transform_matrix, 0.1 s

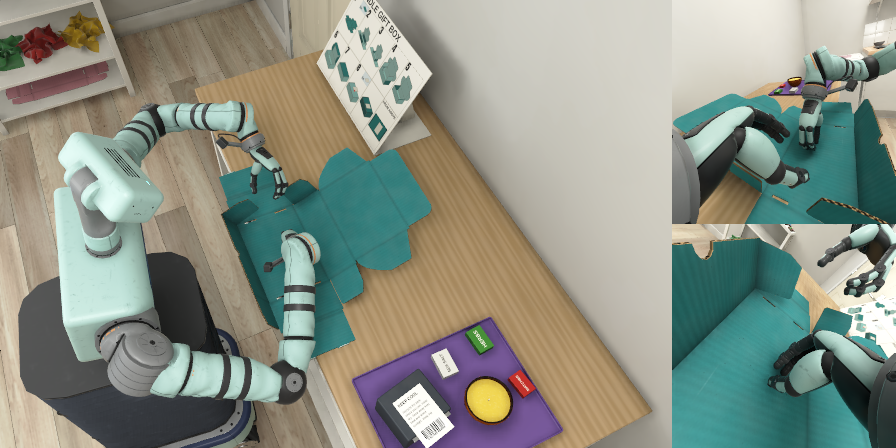R 436 51 855, -5 2 -100, 11 99 1, 10, tips 13 28 105, 18 50 105, 3 50 105. L 418 177 968, -26 -55 -79, -78 61 -16, 49, tips 13 -5 104, 18 -66 105, 4 -67 105. Base. Camera 313 -709 2202, 17 51 -84, 95 -30 1
right matrix: -0.992 0.112 -0.052 0.436 0.112 0.994 0.018 0.051 0.054 0.012 -0.998 0.855; gripper: 0.010; thumb: 0.013 0.028 0.105; index: 0.018 0.050 0.105; middle: 0.003 0.050 0.105
left matrix: -0.573 -0.776 -0.264 0.418 -0.573 0.610 -0.548 0.177 0.586 -0.163 -0.794 0.968; gripper: 0.049; thumb: 0.013 -0.005 0.104; index: 0.018 -0.066 0.105; middle: 0.004 -0.067 0.105
base: 0.000 0.000 0.000

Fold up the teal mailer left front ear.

right matrix: -0.992 0.109 -0.063 0.436 0.108 0.994 0.012 0.050 0.064 0.005 -0.998 0.843; gripper: 0.025; thumb: 0.007 0.020 0.106; index: 0.018 0.051 0.105; middle: 0.003 0.067 0.111
left matrix: -0.753 -0.615 -0.236 0.444 -0.528 0.777 -0.343 0.165 0.394 -0.134 -0.909 0.960; gripper: 0.043; thumb: 0.013 -0.006 0.104; index: 0.018 -0.057 0.105; middle: 0.004 -0.059 0.105
